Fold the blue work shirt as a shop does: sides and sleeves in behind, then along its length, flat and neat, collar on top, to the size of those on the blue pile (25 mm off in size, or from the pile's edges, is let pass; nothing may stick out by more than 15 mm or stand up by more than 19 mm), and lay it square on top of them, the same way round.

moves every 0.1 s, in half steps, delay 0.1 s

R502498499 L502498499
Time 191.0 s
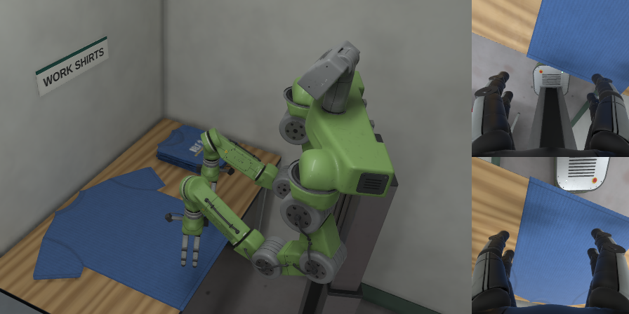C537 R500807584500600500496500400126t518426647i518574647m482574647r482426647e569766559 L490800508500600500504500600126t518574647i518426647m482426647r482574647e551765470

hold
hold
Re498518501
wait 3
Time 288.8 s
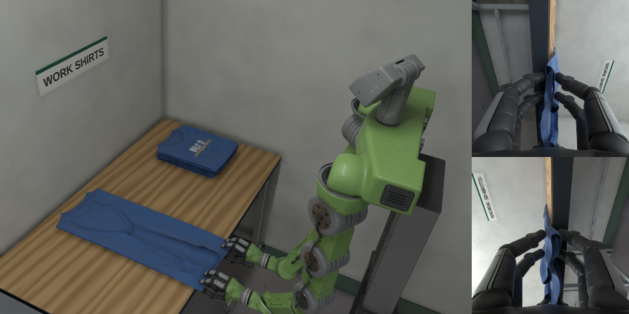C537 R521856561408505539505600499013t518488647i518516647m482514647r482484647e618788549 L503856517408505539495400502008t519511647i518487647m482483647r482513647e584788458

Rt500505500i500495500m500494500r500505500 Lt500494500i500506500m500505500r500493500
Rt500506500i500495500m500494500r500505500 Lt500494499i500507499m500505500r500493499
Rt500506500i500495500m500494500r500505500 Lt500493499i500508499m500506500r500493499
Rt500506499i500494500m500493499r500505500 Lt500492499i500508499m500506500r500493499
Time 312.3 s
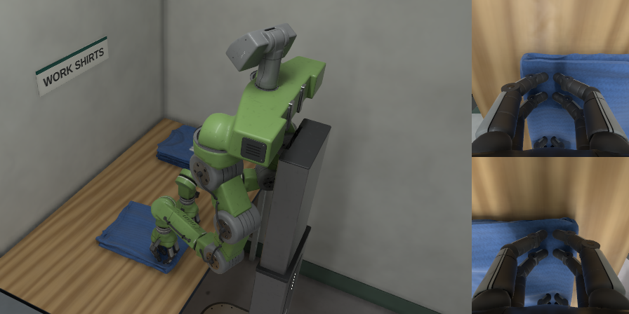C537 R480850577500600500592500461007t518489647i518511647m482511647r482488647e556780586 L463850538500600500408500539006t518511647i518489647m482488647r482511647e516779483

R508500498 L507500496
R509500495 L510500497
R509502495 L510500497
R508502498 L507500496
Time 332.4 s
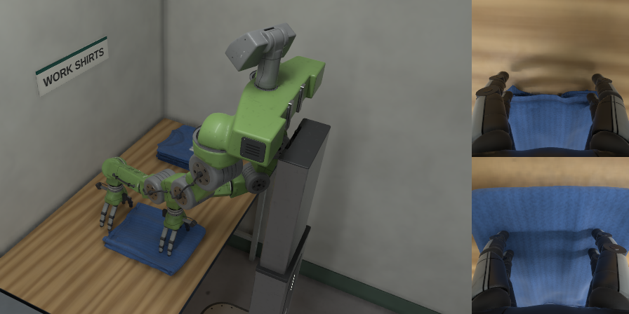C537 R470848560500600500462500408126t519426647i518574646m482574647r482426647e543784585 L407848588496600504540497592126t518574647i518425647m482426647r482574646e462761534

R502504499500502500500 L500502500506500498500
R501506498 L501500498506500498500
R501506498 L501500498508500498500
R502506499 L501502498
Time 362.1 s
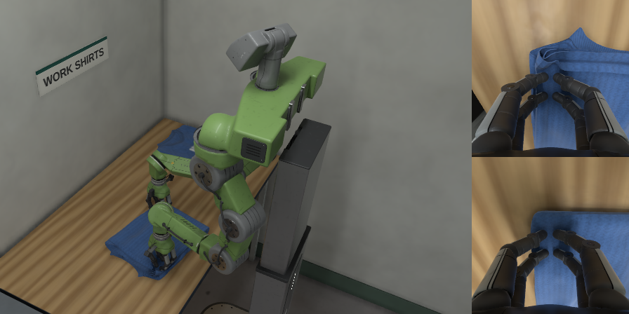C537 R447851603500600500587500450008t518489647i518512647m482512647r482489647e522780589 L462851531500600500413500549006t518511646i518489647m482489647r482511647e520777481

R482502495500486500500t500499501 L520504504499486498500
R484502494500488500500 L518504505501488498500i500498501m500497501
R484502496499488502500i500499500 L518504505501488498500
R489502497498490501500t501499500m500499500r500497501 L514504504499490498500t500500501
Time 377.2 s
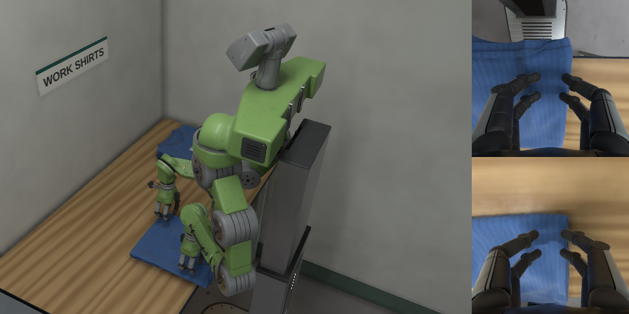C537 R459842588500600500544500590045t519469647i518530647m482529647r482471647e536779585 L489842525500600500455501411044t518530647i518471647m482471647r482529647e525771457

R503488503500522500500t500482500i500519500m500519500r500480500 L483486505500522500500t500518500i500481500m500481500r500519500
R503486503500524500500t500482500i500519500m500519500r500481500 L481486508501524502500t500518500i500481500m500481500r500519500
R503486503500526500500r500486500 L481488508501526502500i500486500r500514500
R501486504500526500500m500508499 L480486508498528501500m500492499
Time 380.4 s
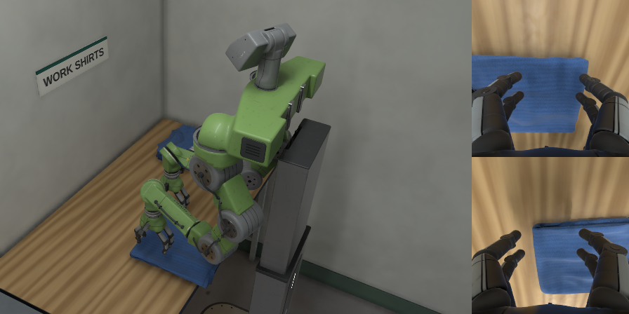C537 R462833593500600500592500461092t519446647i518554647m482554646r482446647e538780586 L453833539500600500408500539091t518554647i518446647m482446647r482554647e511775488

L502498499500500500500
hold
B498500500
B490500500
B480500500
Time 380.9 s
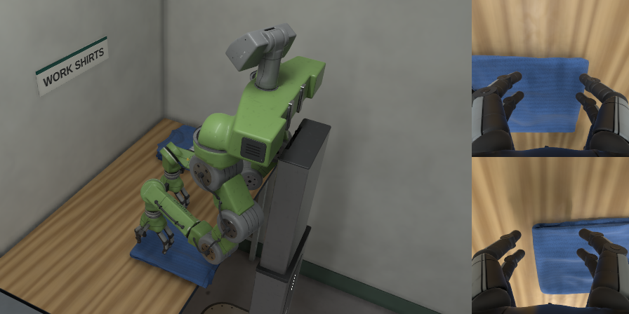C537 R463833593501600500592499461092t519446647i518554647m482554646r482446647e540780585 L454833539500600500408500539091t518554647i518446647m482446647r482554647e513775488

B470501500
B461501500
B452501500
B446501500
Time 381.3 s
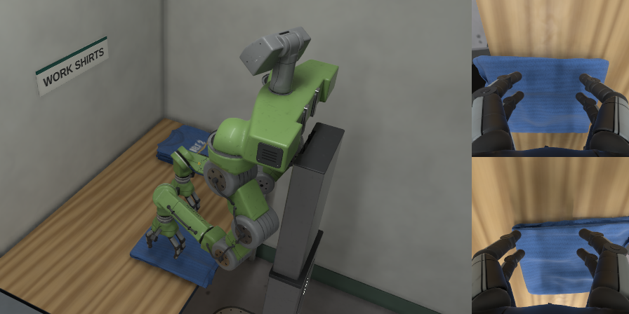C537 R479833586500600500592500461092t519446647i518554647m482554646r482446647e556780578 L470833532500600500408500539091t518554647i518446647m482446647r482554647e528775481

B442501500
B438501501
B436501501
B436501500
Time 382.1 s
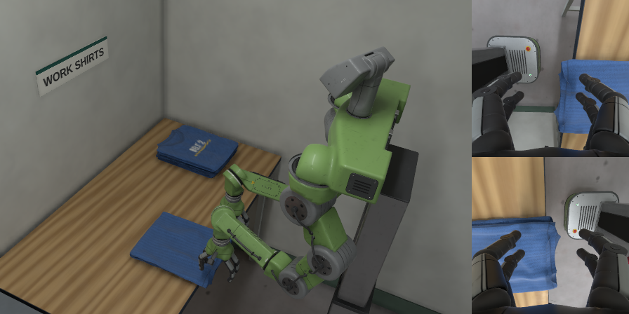C537 R528832564500600500592500462092t519446647i518554647m482554646r482446647e603780557 L519832510499600500408499539091t518554647i518446647m482446647r482554647e577775460

B462501500
B470501500
B480500500
B491500500
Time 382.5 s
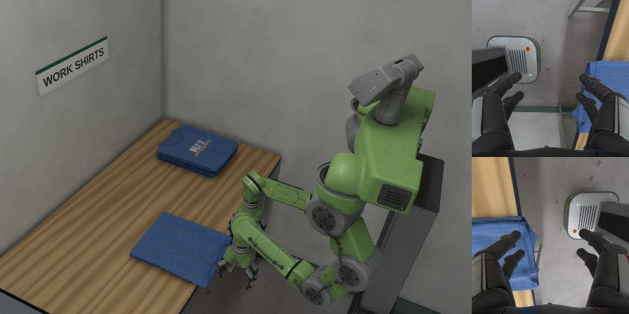C537 R541832558500600500592500462092t519446647i518554647m482554646r482446647e616780551 L531832504499600500408499539091t518554647i518446647m482446647r482554647e589775454

hold
hold
hold
L502500499
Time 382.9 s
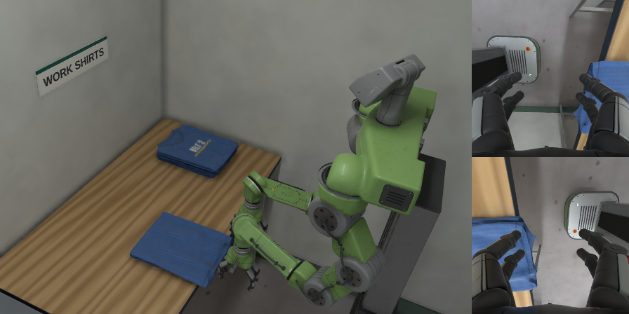C537 R540833559500600500592500462092t519446647i518554647m482554646r482446647e616780551 L531833504500600500408500539091t518554647i518446647m482446647r482554647e589775454

hold
hold
hold
hold
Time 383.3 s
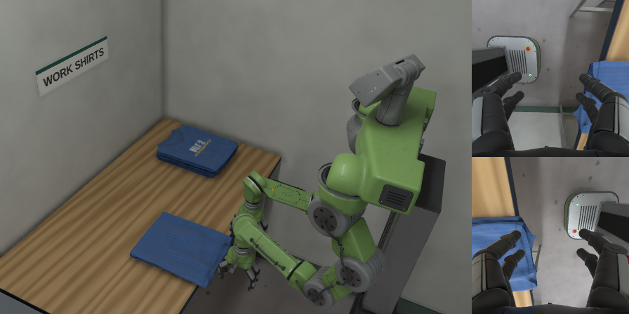C537 R541833558500600500592500462092t519446647i518554647m482554646r482446647e616780551 L531833504500600500408500539091t518554647i518446647m482446647r482554647e589775454

hold
R498500501t500497500i500503500m500503500r500497500 L496500501t500504500i500496500m500496500r500504500
R498500501501500502500t500491500i500509500m500509500r500491500 L495500504501500502500t500510500i500490500m500491500r500510500
R496500499501500504500t500489500i500514499m500514500r500486499 L491500505502500506500t500512500i500485500m500486500r500515500
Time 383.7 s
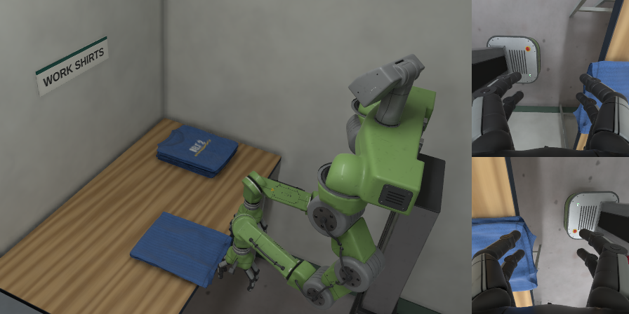C537 R540833559500600500592500462098t519443647i518557647m482557647r482443647e616780551 L530833505499600500408499539099t518558647i518443647m482442647r482557647e589775454

R494500500502500506500t500483500i500517500m500517500r500483500 L487500506502500506500t500516500i500483500m500484500r500517500
R490500501504500507500t500488500 L484502509504500505500t500512499
R488502502505500509500i500507500 L480504510504500507500t500507500
R486506502503500510500t500498500r500499500 L476506511503500510500i500499500
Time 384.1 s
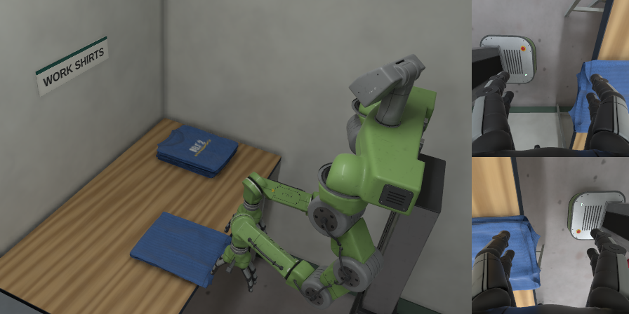C537 R537833559495600502592506462126t519426647i518574647m482574646r482426647e617781551 L526834507495600502408494539126t518574647i518426647m482426647r482575647e588776455

R486508502503500510500 L474508512503500511500
R484510503505500511500 L474510512505500511500
R485512505506500513500 L473512514506500513500
R484514503504500513500 L472516512507500515500
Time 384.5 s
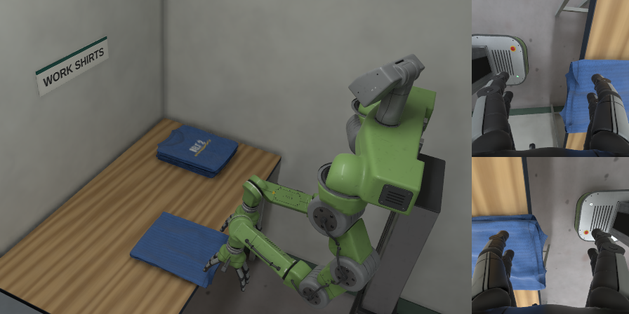C537 R533836560487599506591514462126t519426647i518574647m482574646r482426647e618782551 L520836510487599505409486539126t518574647i518426647m482426647r482574647e587777456

R484518503505500515500 L471518513507500515500
R485520505507500515500 L472520512507500515500
R485522505507500515500 L474520512507500515500
R485524505507500515500 L476522511507500515500
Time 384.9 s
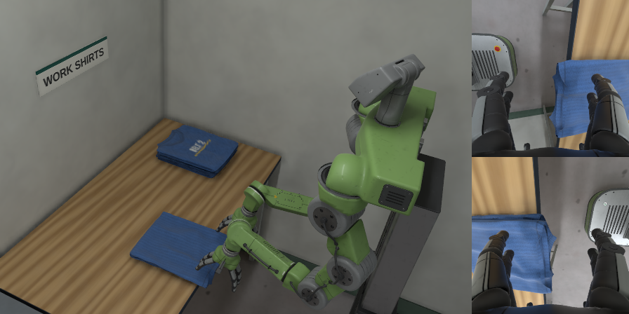C537 R529841561477597510589525463126t519426647i518574647m482574646r482426647e620783550 L513841513476597510411474538126t518574647i518426647m482426647r482574647e586779457

R485524505505500515500 L476524511507500515500
R487524504505500515500 L480526508506500513500
R489526505506500513500 L481526508506500513500
R489528505505500511500 L483528507505500511500
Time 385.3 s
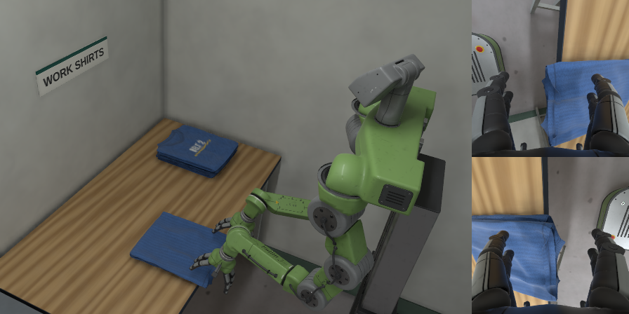C537 R525846562467594514586535464126t519426647i518574647m482574646r482426647e623784550 L507847515467593514414464536126t518574647i518426647m482426647r482574647e586781457

R487530506503500510500 L483530507505500509500
R491532505502500508500 L487530506504500507500
R492530502502500508500 L492530502502500506500
R498528501 L498526501
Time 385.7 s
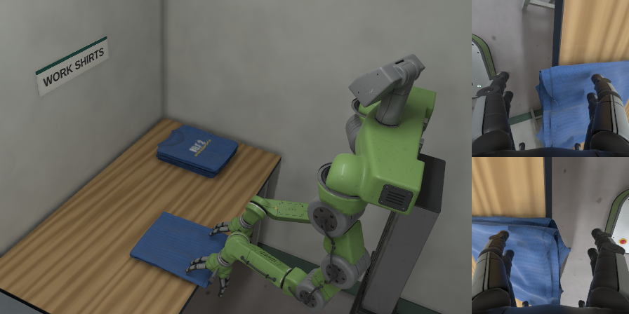C537 R522853564462591516584541465126t519426647i518574647m482574646r482426647e622785550 L504854517462591516416459535126t518574647i518426647m482426647r482574647e585782458

R502524499 L502522499501500504500
R502518499 L502518499
R502514499 L502516499
R502512499 L502512499
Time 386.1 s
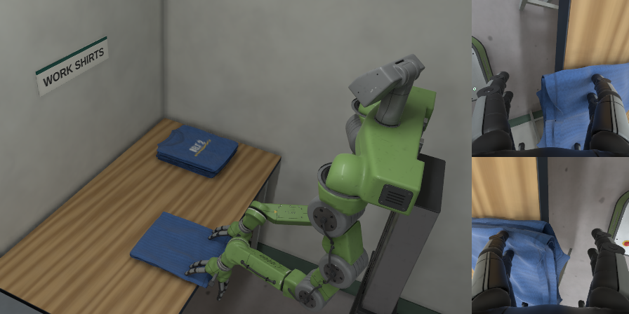C537 R522858564461591516584542465126t519426647i518574647m482574646r482426647e622785550 L503858517461591516417458535126t518574647i518426647m482426647r482574647e585783458

R502508499 L501508498
R502504499
Rt500501500 Lt501499500r500499500
hold
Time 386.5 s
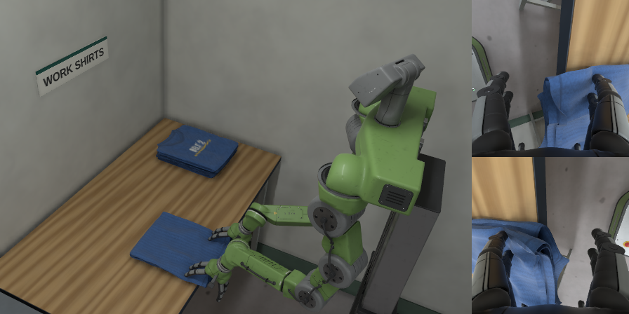C537 R522859564461591516584542465126t519425646i518574647m482574646r482425646e622786550 L503859517461590516417457535126t519575647i518426647m482426647r482575647e585783458

Rt500502500 Lr500498500
Lt500499500r500498500
L502502499
R502502499r500501500 L502504499r500498500
R502504499t499502501 L502506499t500498500
R502506499 L502506499
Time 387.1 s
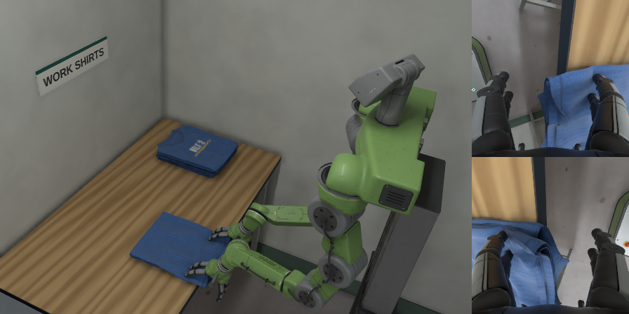C537 R522859564461591516584542465126t519425646i518574647m482574646r482425646e622786550 L503860517460590516417457535126t519575646i518426647m482426647r482575645e585783458

Rr500502501 L502506499r500497501
Lt500497501
Lr500496502
Rt500503502r500503501 Lt500496502r500495502
Rt500504502r500504501
Lr500495503
Rr500504502 Lt500496502r500495503
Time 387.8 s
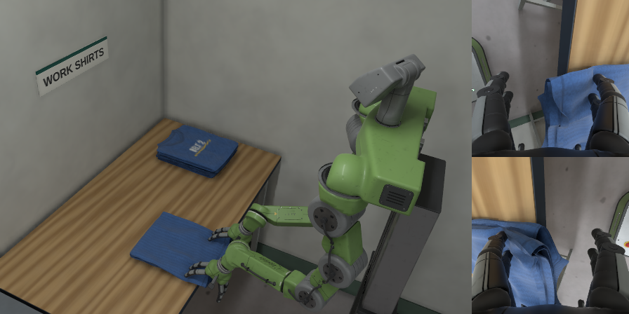C537 R522860564460590516583543465126t518425647i518574647m482574646r482425646e622786550 L503860517460590517417457535126t519575646i518426647m482426647r482576646e585783458

L504504499r500494503
R506504498t501504501 L505504496
R510504497 L507504496t499495502r500494502
R511504495 L511504495
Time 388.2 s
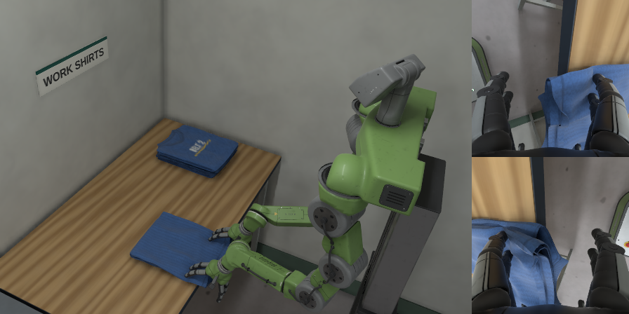C537 R523860563460590516583543465126t519426646i518574647m482574646r482425646e623786550 L504860517460590517417456535126t519575646i518426647m482426647r482575646e585783457

R513502494r500505502 L513504494r500493502
R515502495 L515504493
R517504495 L515504493
R515504493t499504501r500505502 L513504494t500495502
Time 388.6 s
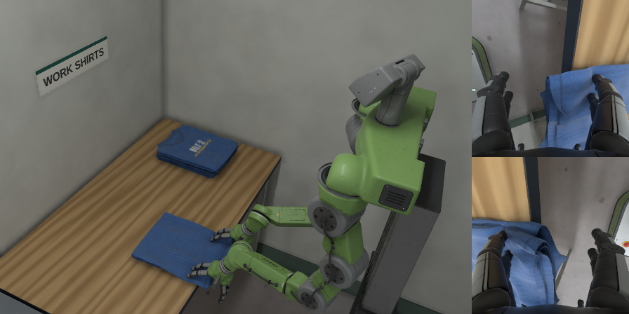C537 R525860563460590516583543465126t519426646i518574647m482574646r482425646e625786550 L506860516460590517417456535126t518574647i518426647m482426647r482574646e587783456

R513502494 L511504495
R513502494 L511504495t501496502r500494503
R511504497t500503502r500505502 L511506495
R508504498
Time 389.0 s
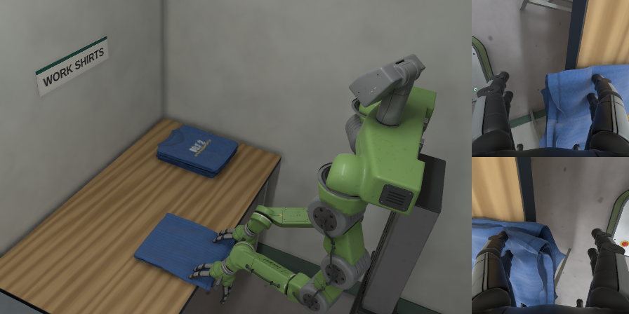C537 R527860562460590516583543465126t518426646i518574647m482574646r482425647e627785550 L508860515460590517417456535126t518574647i518426647m482426647r482575646e588783455

Rr500506502 L505504496
Lt500495501r500492503
Rt500504501
Lr500492502
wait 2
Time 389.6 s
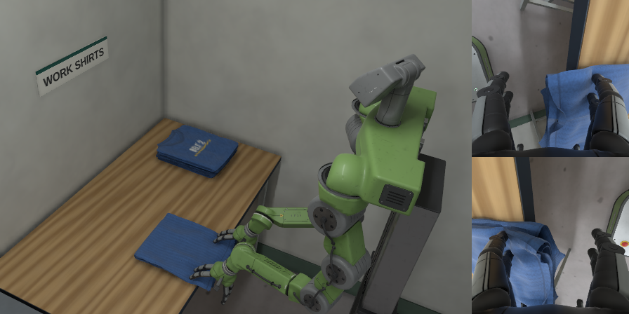C537 R527860561460590516583543465126t518426647i518574647m482574646r482426647e627785550 L508860515460590517417456535126t519573647i518426647m482426647r482574647e588783455

hold
hold
R504494499502500501500t500503501 L504494499500500500500
R504486499503502503500 L504484499501500502500t500497501
R502482499502502506500 L502482499504500505500r500495502
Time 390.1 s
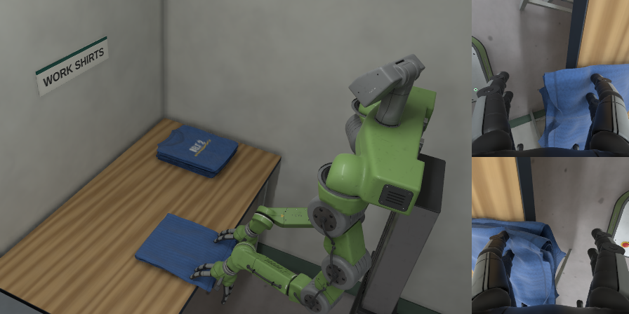C537 R528858561459590518582545465126t518428647i518574647m482574646r482429648e629785550 L508858515459589517418455535126t519571647i518426647m482426647r482570648e589783454

R500482500505500509500t501500500r500502500 L500484500505500509500r500498501
R502490499505500511500t500498499r500497499 L502492499505500511500t500502499r500503499
R504498499506500513500t500497499r500495498 L504498499506500513500t500503499r500505498
R504500499507500515500 L504500499505498515500t500503499r500506498
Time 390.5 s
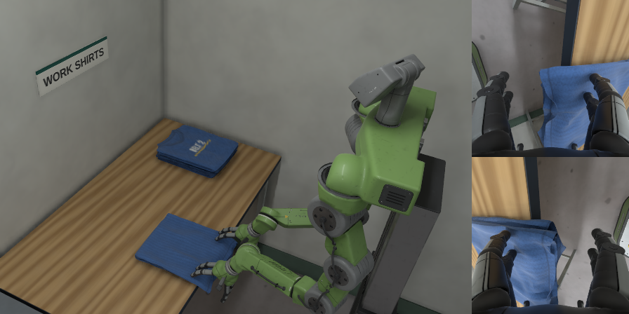C537 R528856562452585521579552467126t519427647i518574647m482574646r482429647e633785551 L508856515452585521421448533126t519572647i518426647m482426647r482570648e592783451

R504502499507500517500 L504502499505500515500r500504499
R505504496508500519500 L504502499507500517500
R503504497508500519500 L503502497510500518500
R506504498508498519500 L505504496508500520500
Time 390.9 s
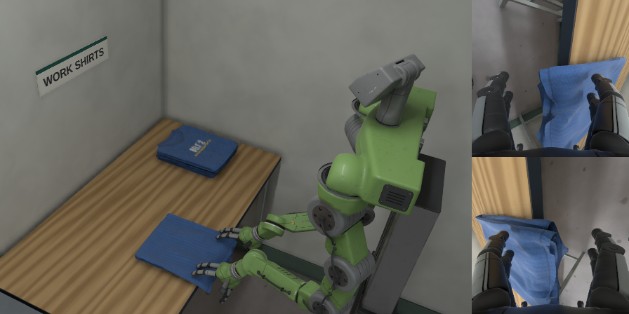C537 R528857561442577526571564470126t518426647i518574647m482574646r482426646e638785552 L508857515442578524428437530126t519574647i518426647m482426647r482574647e595782447

R506504498508500520500 L506504498508500520500
R506506498509500522500 L504504499511500522500
R502504499509500522500 L502504499509500522500
R502506499509500522500 L502504499509500522500
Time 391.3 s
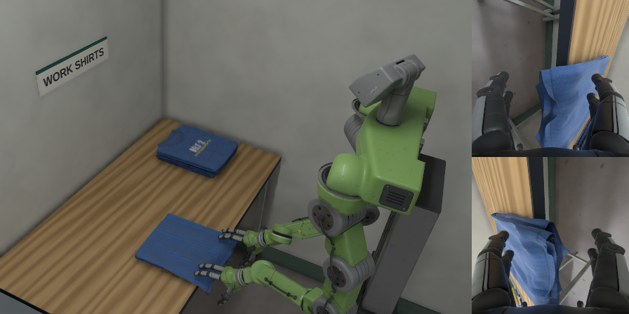C537 R528857561430565530560576475126t518426647i518574647m482574646r482426646e641784554 L509857515430565529440424525126t519574647i518426647m482426647r482574647e597783443

R500506500509500522500 L500506500509500522500
R498506501509500524500 L498508501511500522500
R498506501511500524500 L498506499511500522500
R498504501511500522500 L498504501509500522500
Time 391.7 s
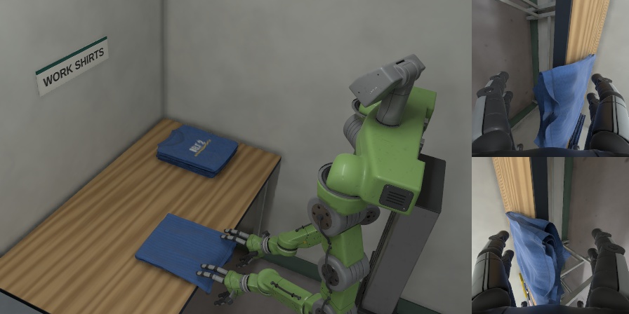C537 R528858562420550535546587481126t518426647i518574647m482574646r482426646e641785555 L508858515420551533453414520126t519574647i518426647m482426647r482574647e596784442

R497504503509500522500 L498504501509500522500
R497504503509500522500 L496504501511500522500
R496502501508500520500 L496504501511500522500
R494502502508500520500 L495502504508500520500
